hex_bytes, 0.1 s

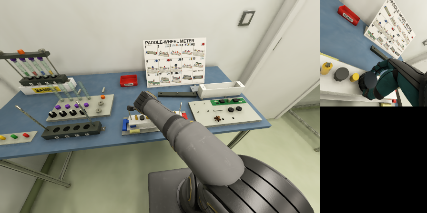R -21 463 374, 0 100 -1, 35 1 94, 41, tips 10 11 104, 21 65 105, 6 65 105. Base. Head -7 47. Camera 529, 0 73 68, 100 0 0

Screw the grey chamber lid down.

7FD8007F97FC80B926AC57F27A181880883480A80182C80F800800800800800
